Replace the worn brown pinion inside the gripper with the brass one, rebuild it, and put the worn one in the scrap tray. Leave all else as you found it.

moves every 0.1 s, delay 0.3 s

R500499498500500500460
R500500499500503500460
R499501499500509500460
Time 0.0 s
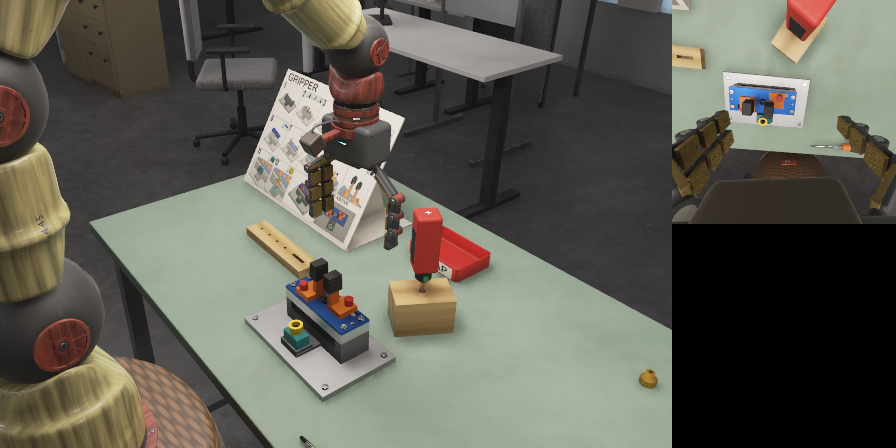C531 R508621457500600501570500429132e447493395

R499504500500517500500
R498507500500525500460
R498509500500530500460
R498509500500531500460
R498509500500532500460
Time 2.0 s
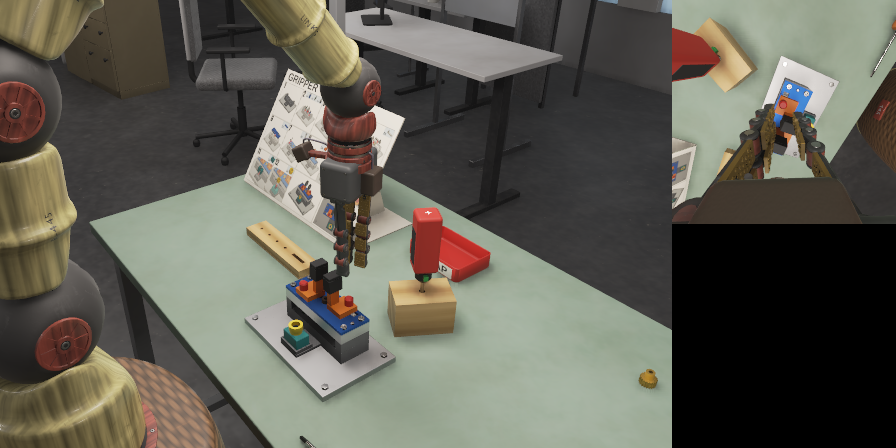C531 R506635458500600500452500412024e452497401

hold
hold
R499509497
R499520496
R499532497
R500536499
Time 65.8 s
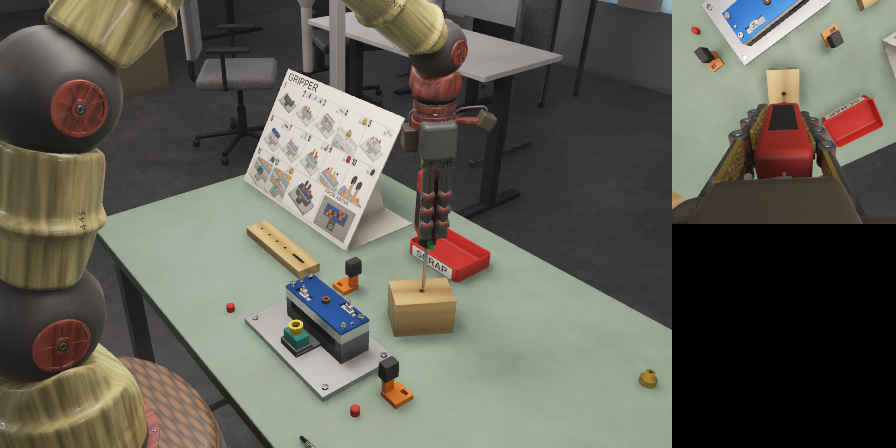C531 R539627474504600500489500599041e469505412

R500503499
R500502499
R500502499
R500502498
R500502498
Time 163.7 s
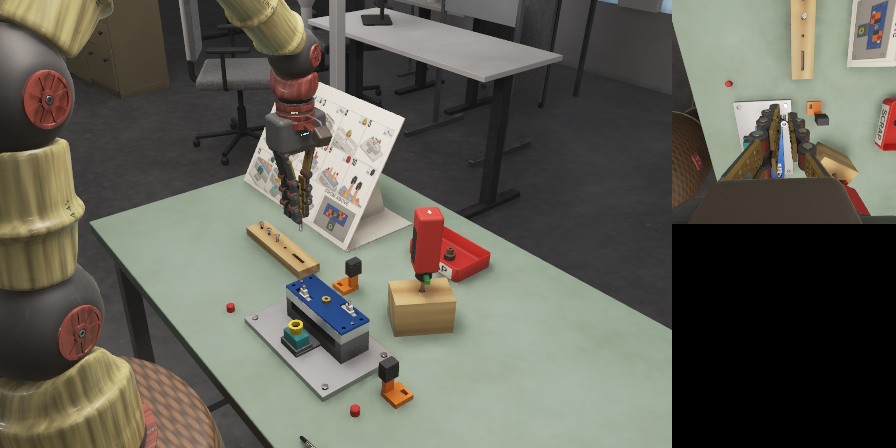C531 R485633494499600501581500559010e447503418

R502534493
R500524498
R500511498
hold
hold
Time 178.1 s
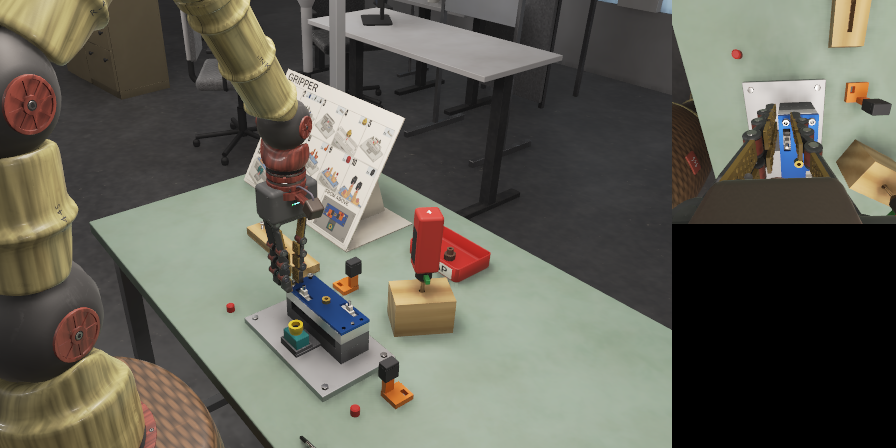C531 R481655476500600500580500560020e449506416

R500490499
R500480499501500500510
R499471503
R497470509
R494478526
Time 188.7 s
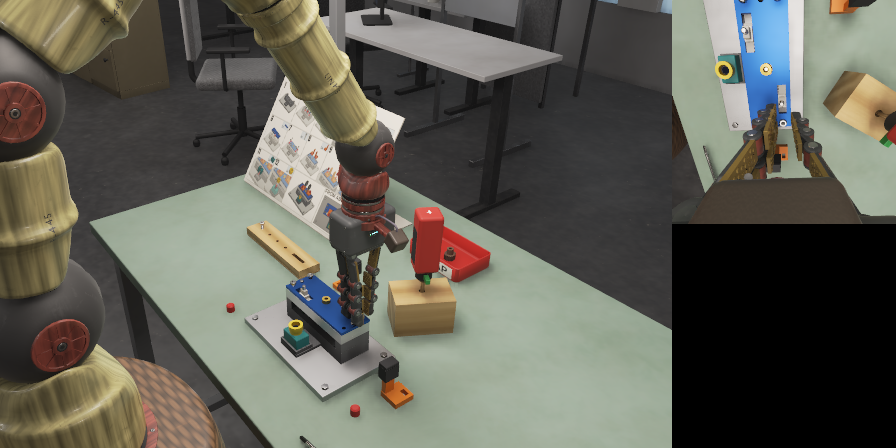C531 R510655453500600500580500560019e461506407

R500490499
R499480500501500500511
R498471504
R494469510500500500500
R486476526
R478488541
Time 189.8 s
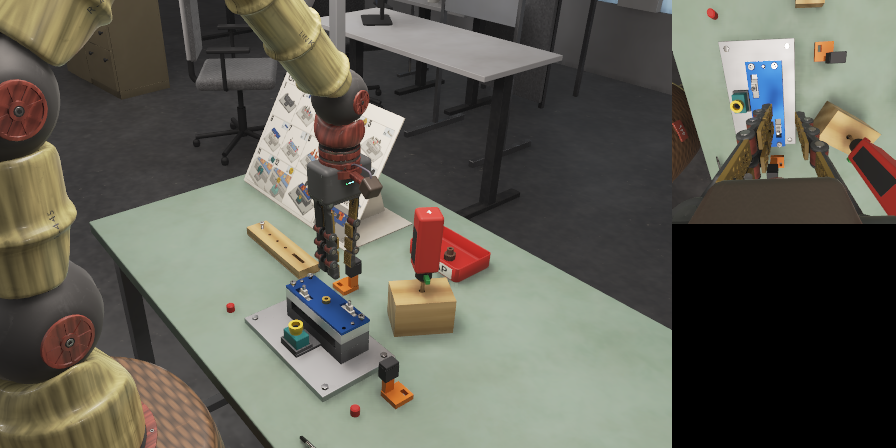C531 R499643474500600499580500560030e454504411

R473506549
R473506549
R473507549
R473507549
R473507549
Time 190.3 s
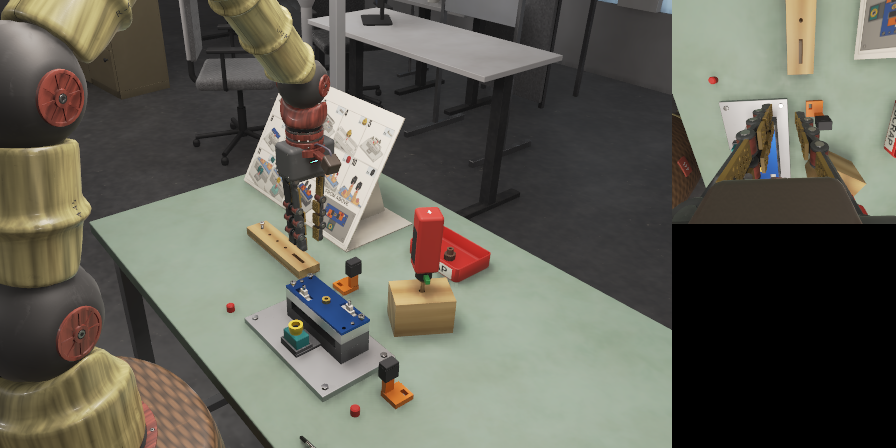C531 R486646498500600499581500559030e451509424

R473506549
R473506549
R473507549
R474511548
R476517545
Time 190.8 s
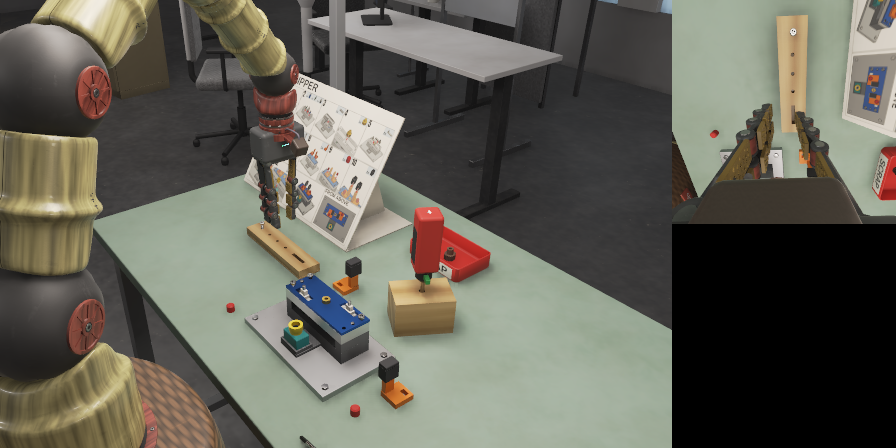C531 R472650524500600499581500559030e448519441

R479523538
R486523524
R494519509
R499510500502501500500
hold
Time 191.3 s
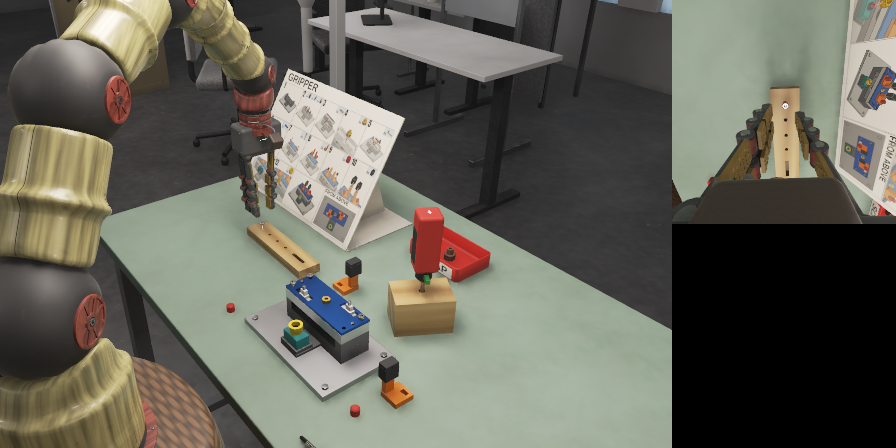C531 R460659548500600499581501559030e443534458

hold
hold
hold
hold
R501503498
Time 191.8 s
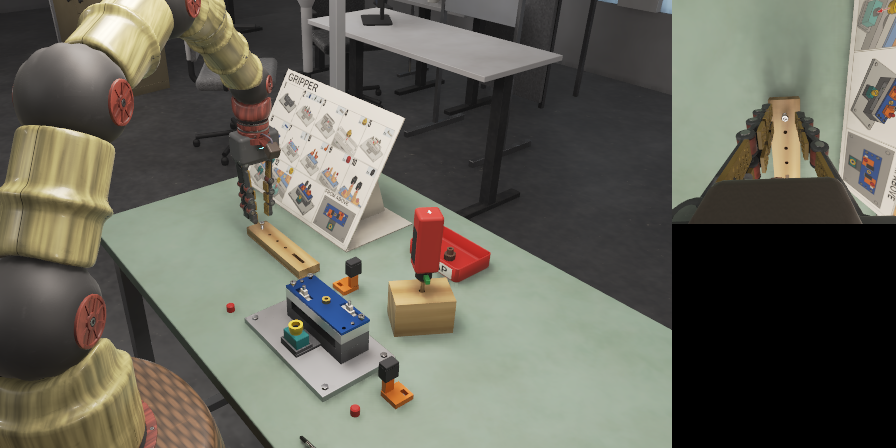C531 R459663549500600500581500558030e442537461

R501508498
R500510498
R500507499
hold
hold
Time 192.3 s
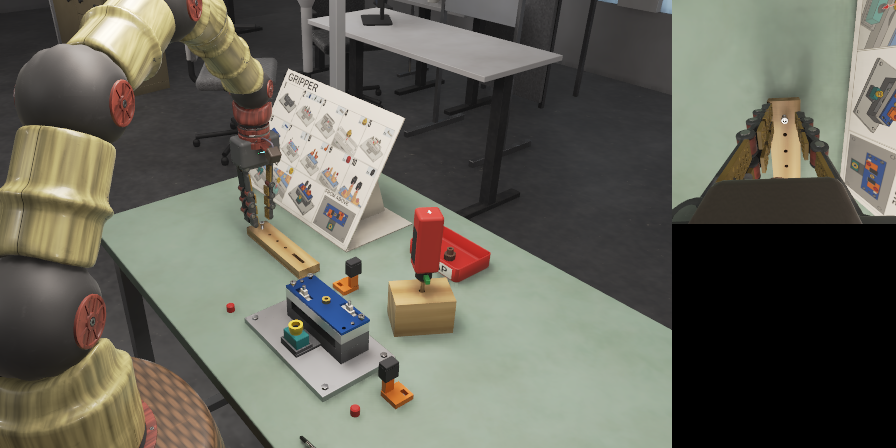C531 R459666549500600500581500558030e443539462

R500497498500500500478
R500498498
hold
hold
hold
hold
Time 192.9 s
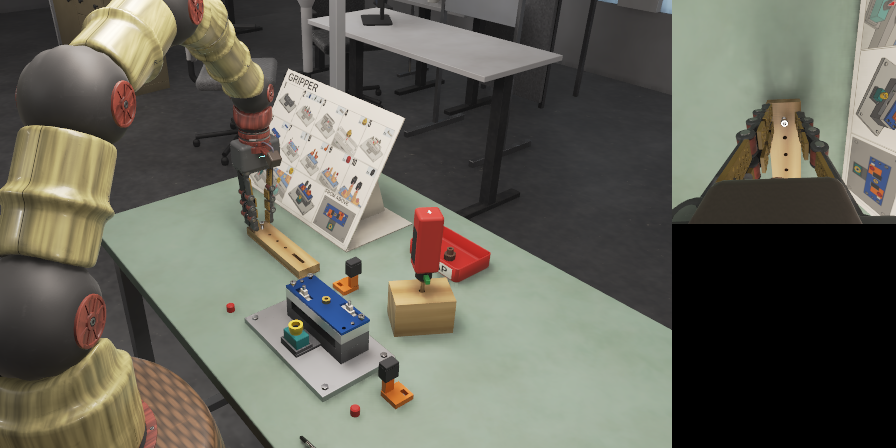C531 R459667549500600500581500558030e443540462

hold
hold
R500498499500500500497
R500498499500500500497
R500498498500500500497
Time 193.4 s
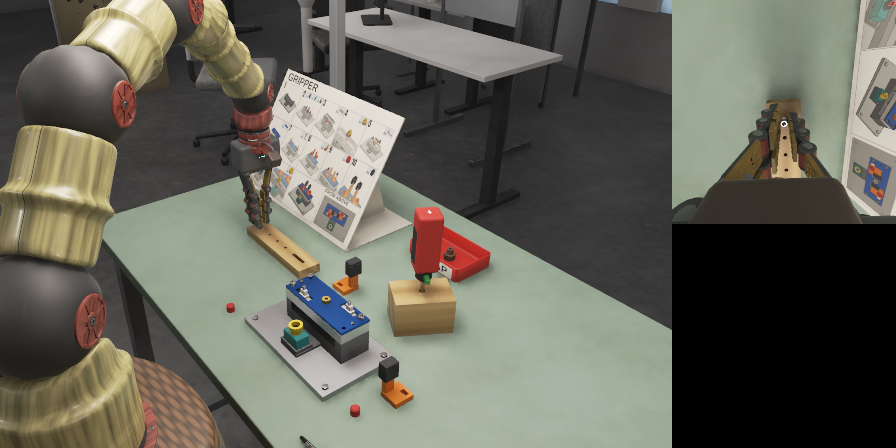C531 R459667549500600500581500558010e443540462

R500498498500500500497
R500498498500500500497
R500498499500500500497
R500498499500500500497
R500498499500500500497
R500498498501500500497
R500498498501500500497
R500498498500500500497
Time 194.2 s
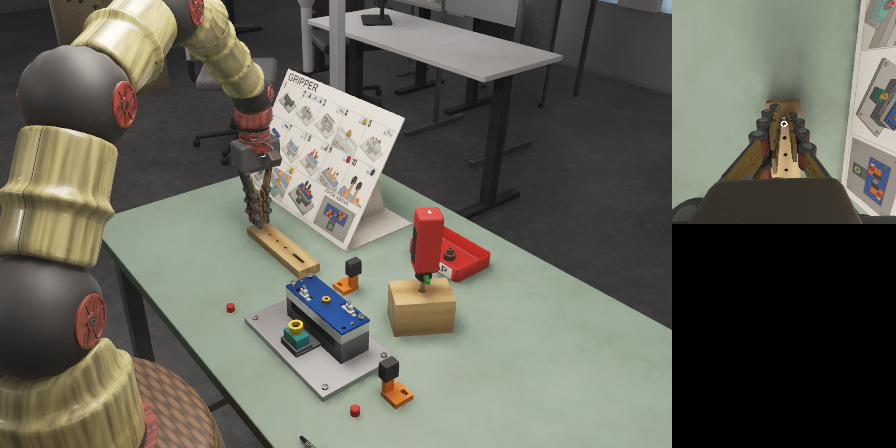C531 R459667549500600500581500558010e443540462

R500498499500500500497
R500498499500500500497
hold
R500494498
R500487498
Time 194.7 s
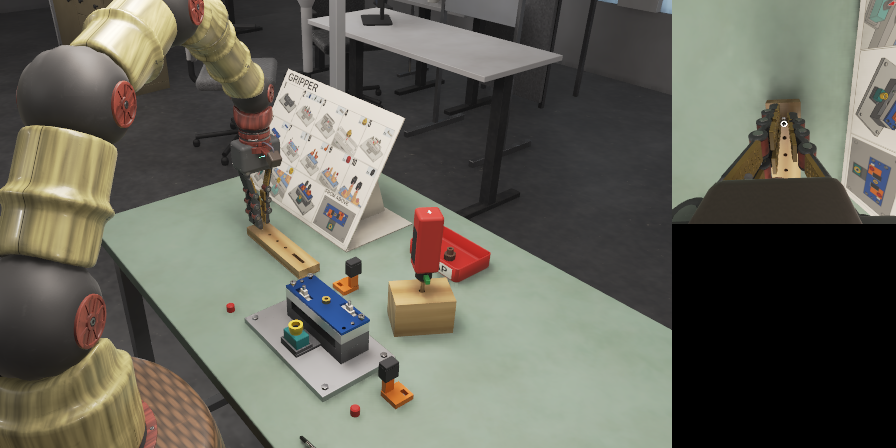C531 R460667549500600500581500558010e443540462

R500478499
R500471499
R502466493
R506463483
R512464470
R517471458
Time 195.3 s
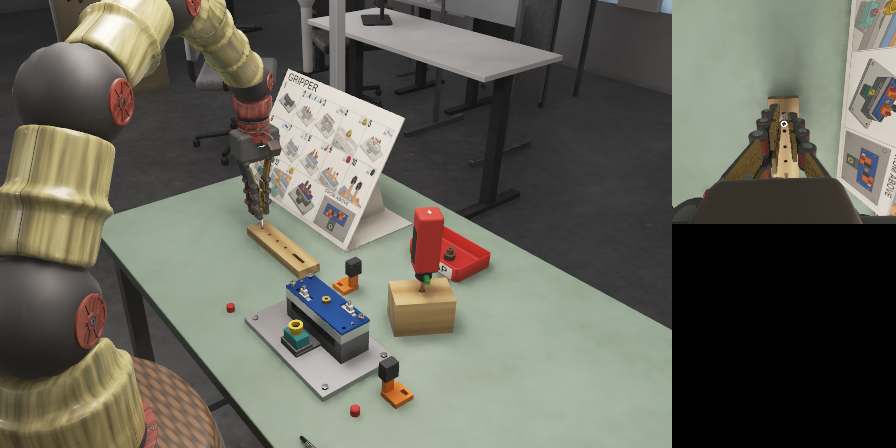C531 R460660549500600500581500558010e442536460

R521478451
R522483449499499500500
R522485449
R521487448
R521486448
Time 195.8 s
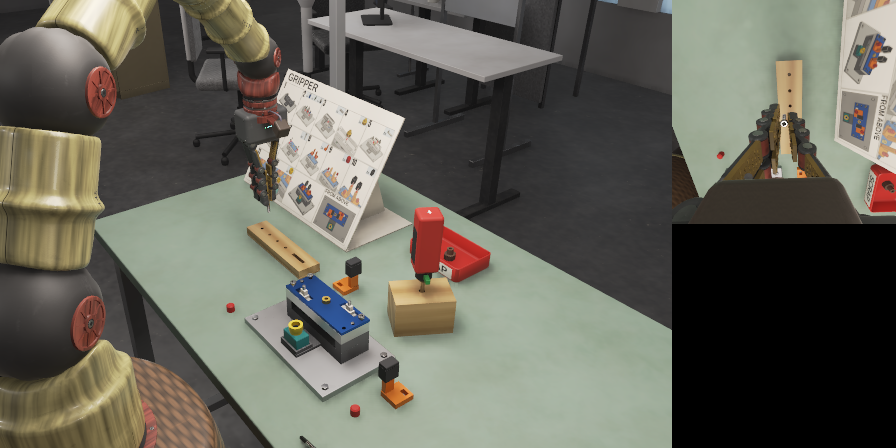C531 R468644530500600501581500559010e445517441

R522486447
R522486448
R522486448
R522486448
R522486448
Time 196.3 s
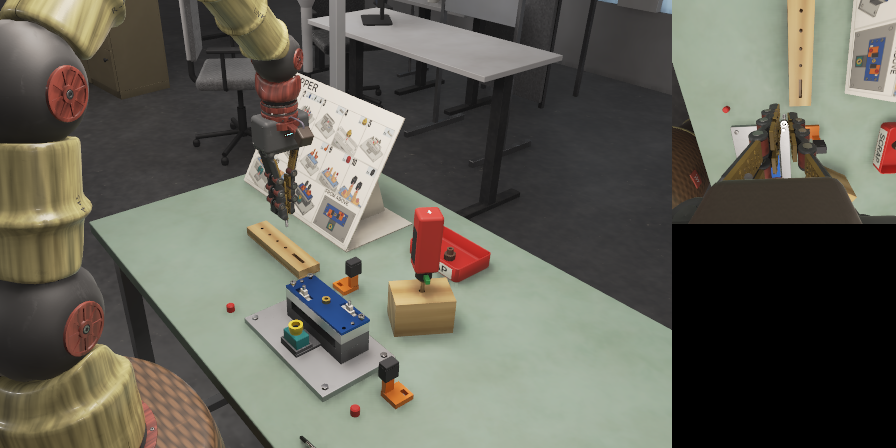C531 R478638507500600501581500559010e447508426

R522487448
R522487448
R522490447499499500500
R522493447
R521502448
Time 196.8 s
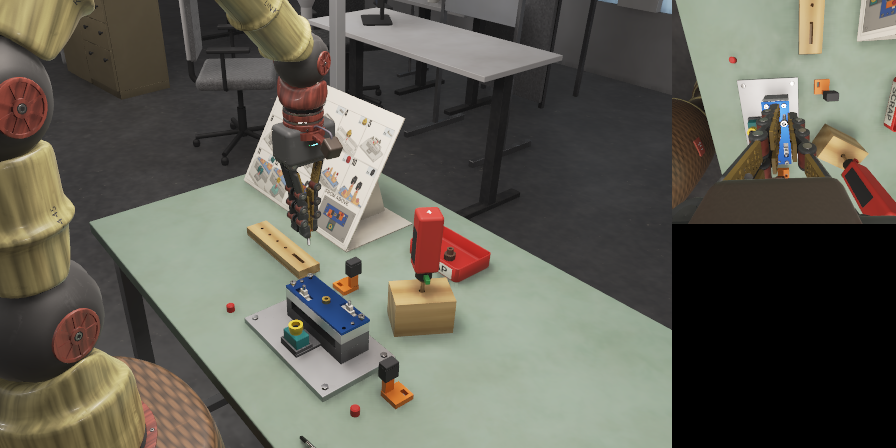C531 R489632480500600501581499559010e446500407

R521514451
R516527461
R510536477
R504536489
R501528496
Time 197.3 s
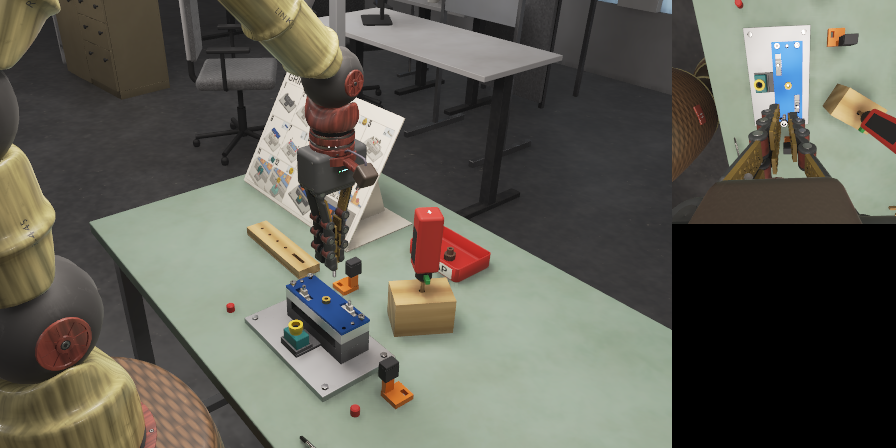C531 R500632454500600501580500560010e446496394

R499516498
R499506498
hold
hold
hold
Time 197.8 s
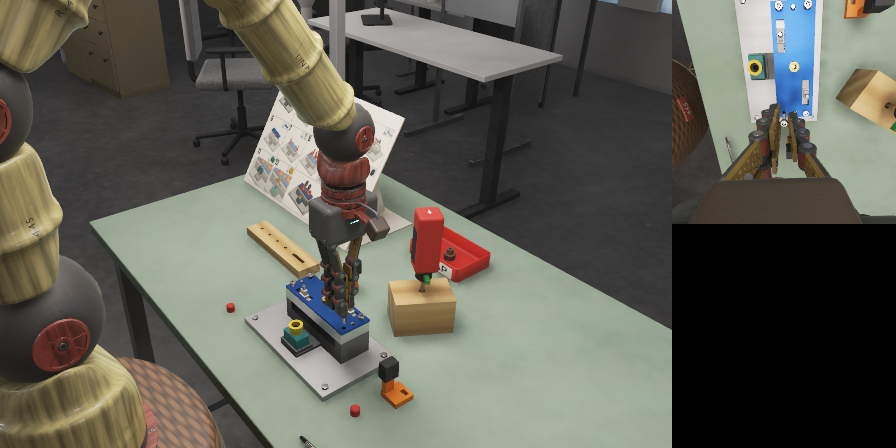C531 R503648448500600500580500560010e453501399

hold
hold
R499501499
R499503499
R500503498
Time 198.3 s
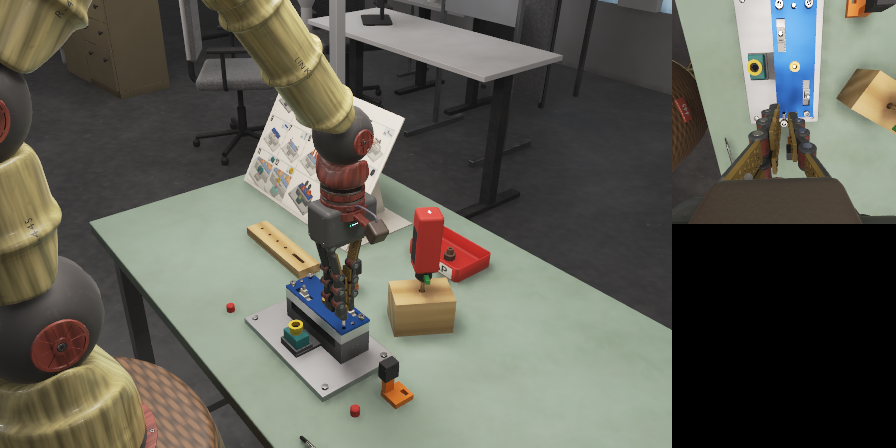C531 R503648448500600500580500560010e453501399

R500502498
R500503499
R500504499
R500504499
R500503499
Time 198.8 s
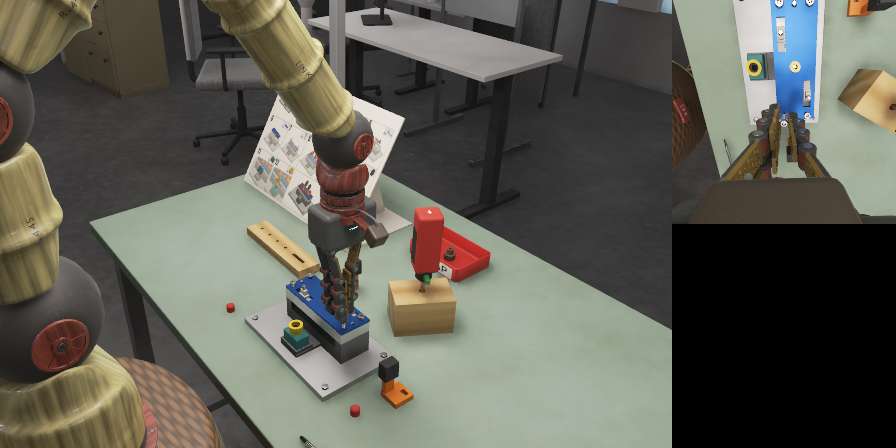C531 R503650448500600500580500560010e454502400

R500503499
R500503498
R499504498
R499504498
R500504499
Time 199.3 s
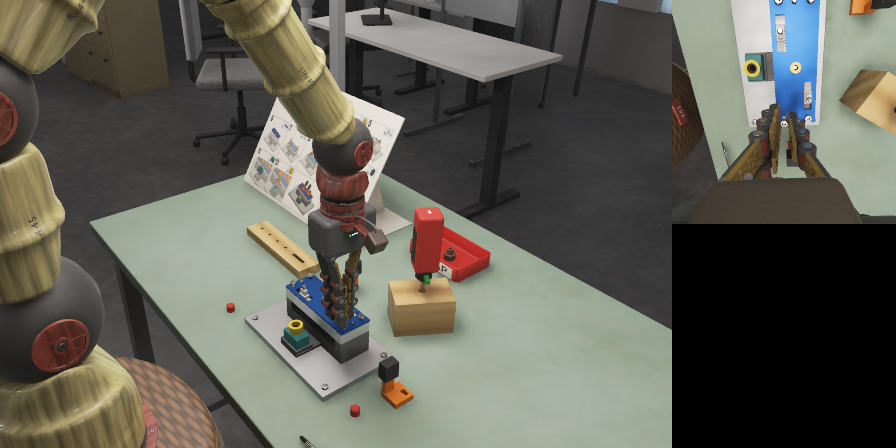C531 R503652448500600500580500560010e455503401

R500503499
R500502499
hold
hold
hold
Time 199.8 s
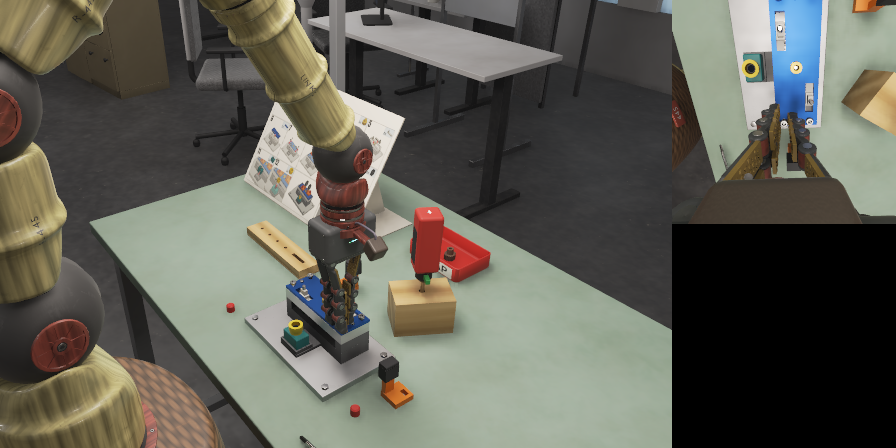C531 R503655448500600500580500560010e456504402

R500498498500500500515
R500498498500500500510
hold
hold
hold
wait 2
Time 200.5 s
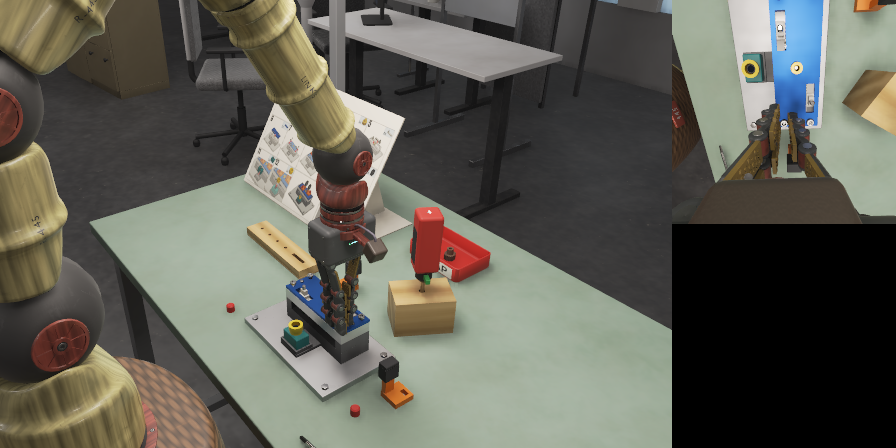C531 R503655448500600500580500560010e457504403

hold
hold
R500499499
hold
hold
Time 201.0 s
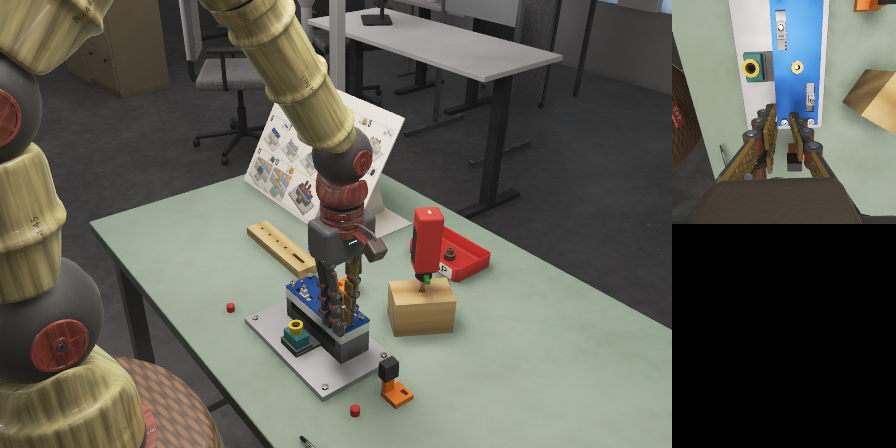C531 R503655448500600500580500560019e456504403

R500490499
R500480499500499501540
R501469500500496500540
R502462500500492500540
R507454504500485500540
R513450508500480501540
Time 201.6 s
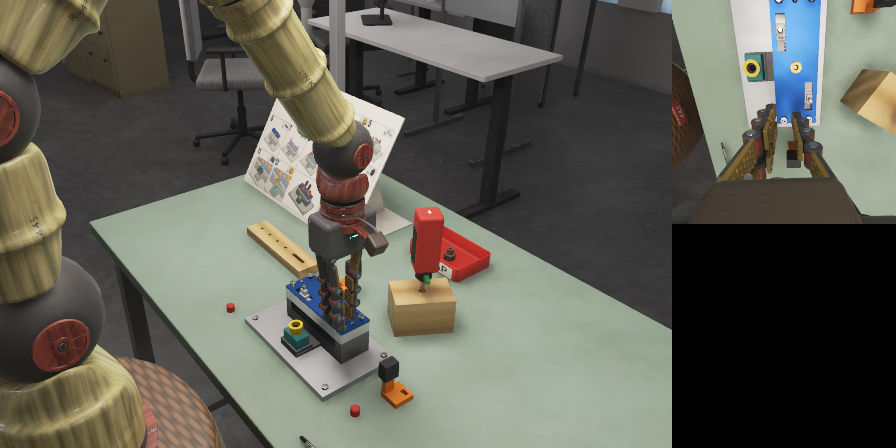C531 R503652448500600500580500560020e455503401

R520452513500478501536
R525455517500478501500
R530460521500478500500
R533463523500478500500
R535466524500478500500
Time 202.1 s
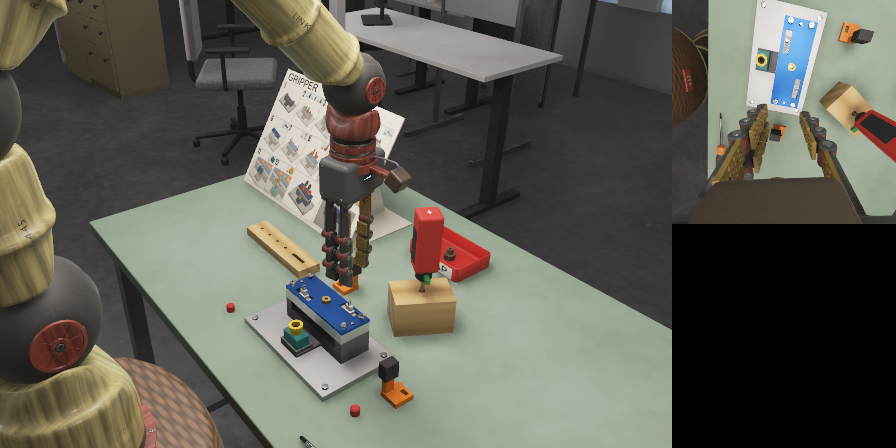C531 R508629451500600500560500580047e448496394

R536468525500478500500
R537473526500478500500
R537481526501478500500
R531500522501480500500
R522518515501483500500
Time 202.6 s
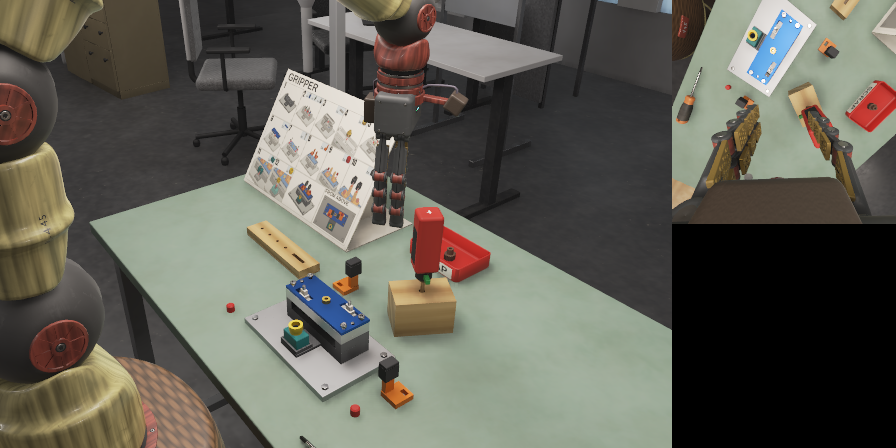C531 R526609465500600499521501598066e457498402

R511525507500489499500
R504521501501493499500
R499511498
hold
hold
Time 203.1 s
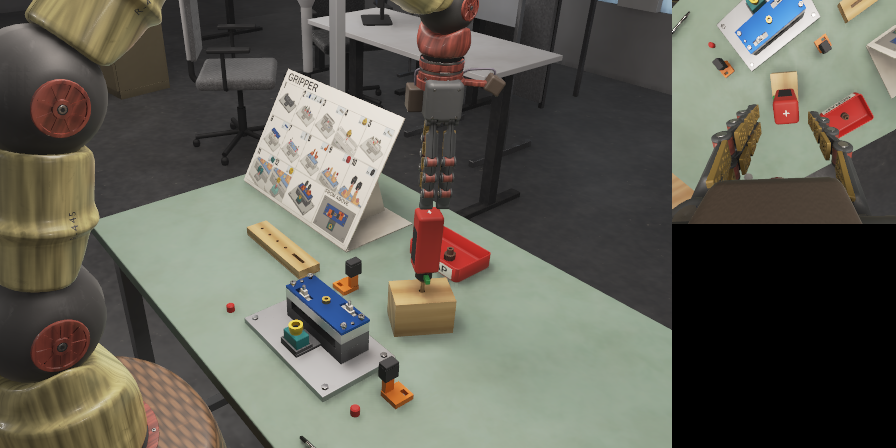C531 R538612474499600499493501600066e466503409

hold
hold
hold
R496506498
R492515498
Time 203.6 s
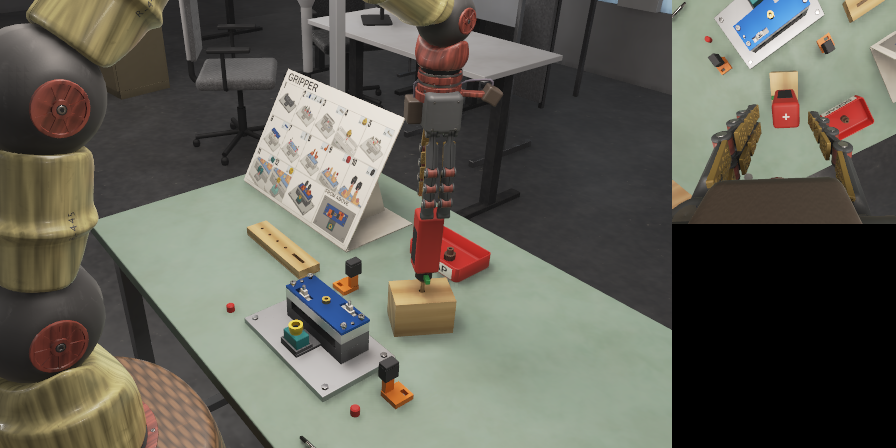C531 R538615474500600500490500599066e467504409

R492529497
R496539497
R499546497500499500500
R500546497
R499539496
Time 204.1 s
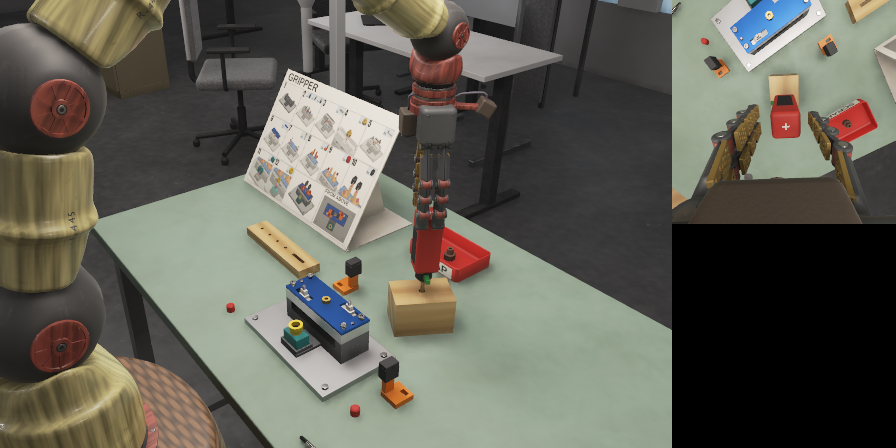C531 R536624473500600500490500599066e468507412

R498530496
R498520498
R499514499
R500507502502500500500
R499502505503500500500
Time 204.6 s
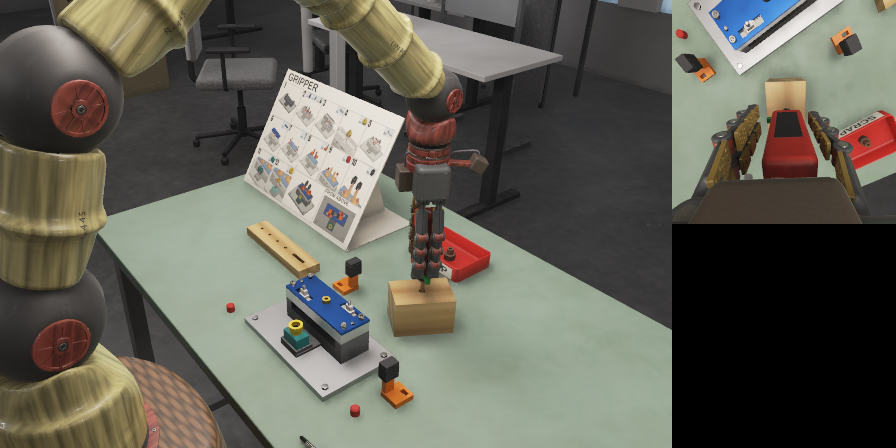C531 R536644473499600499489500599066e473513416

R499499506503500500500
R499499506503500500500
R499499505503500500500
R499500505503500500500
hold
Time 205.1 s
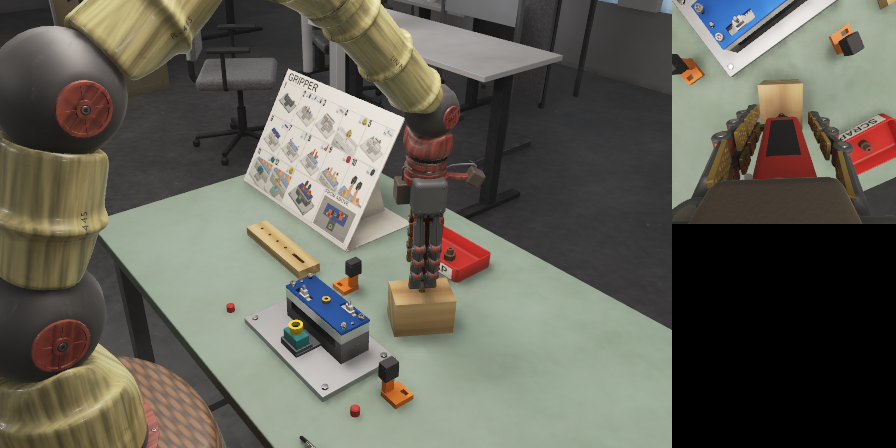C531 R535649474499600502489498599067e475515417

R499498500
hold
hold
R505495495498500500500
R509492492495500500500
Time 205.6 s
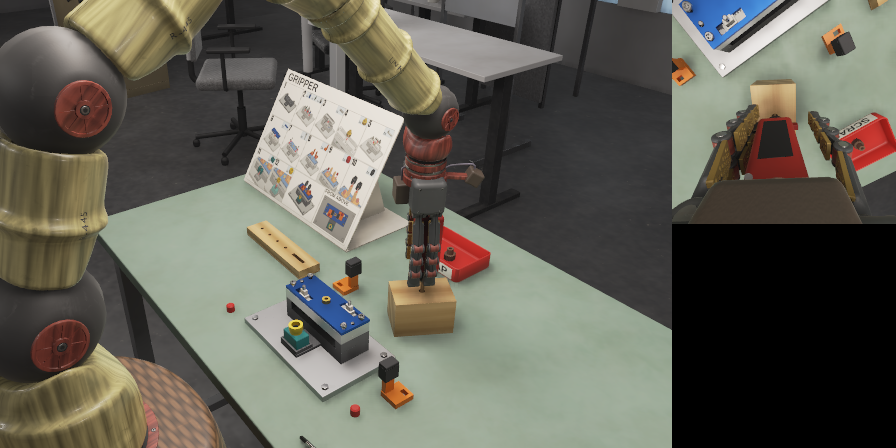C531 R535649477499600506489494599066e475515417

R509486492495500499500
R506483494
R503485497499500500500
hold
hold
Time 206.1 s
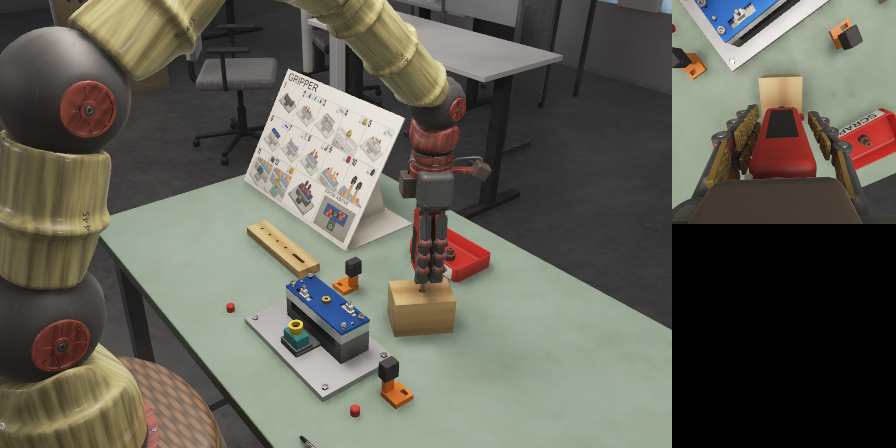C531 R538645474500600500489500599066e475515417

R500500499500500500465
hold
hold
hold
hold
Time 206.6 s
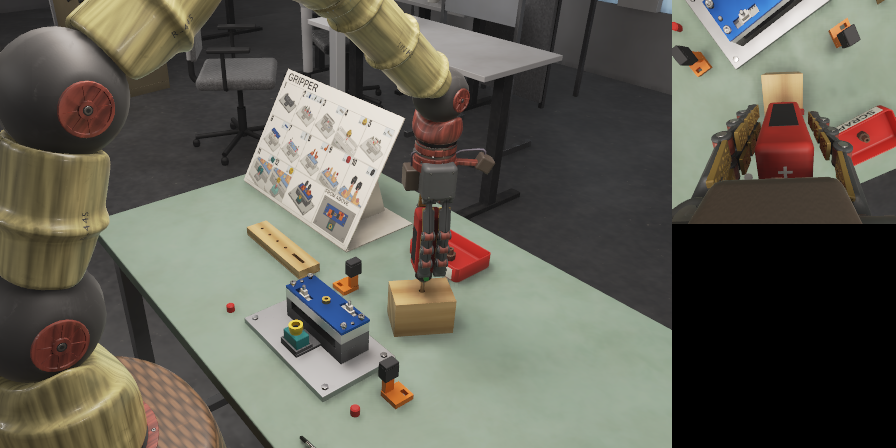C531 R539643474500600500489500599066e475514417

hold
hold
hold
hold
hold
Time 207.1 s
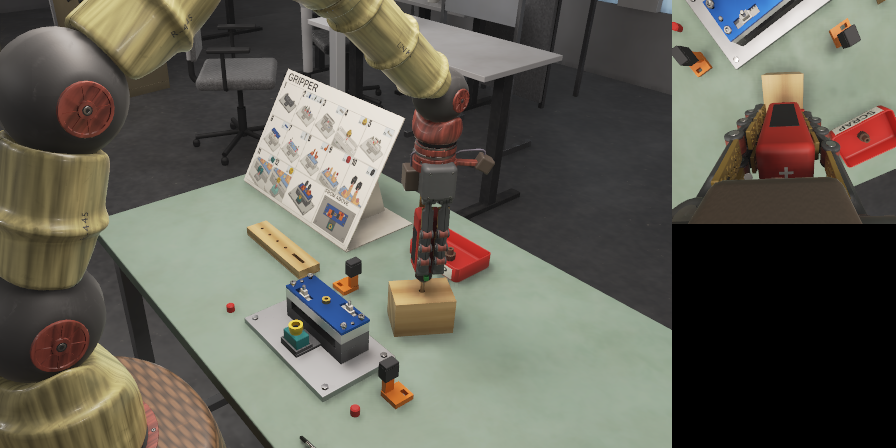C531 R539643474500600500489500599043e475514417

hold
hold
R499489499
R499479499
R500469499
R500464498
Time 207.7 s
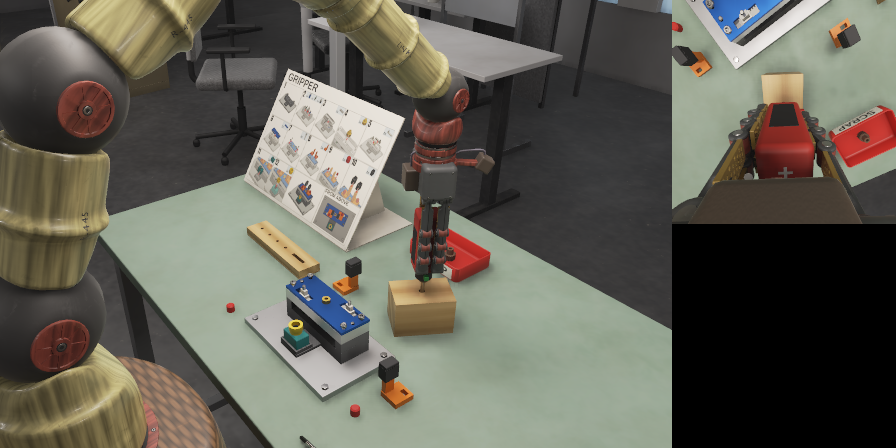C531 R539643474500600500489500599041e475514417

R500463499
R499463498
R492464493
R484464485
R472470476
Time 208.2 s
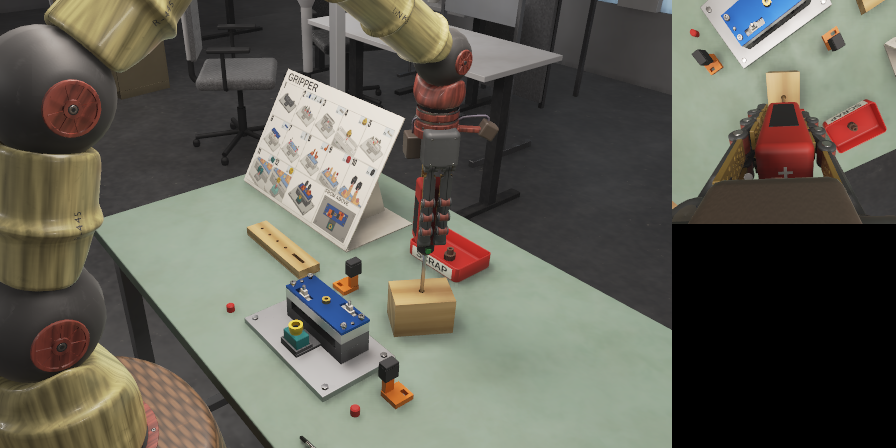C531 R538628474500600500489500599041e470508413

R464477469500500499500
R459485466
R460491466
R465501471
R472511476
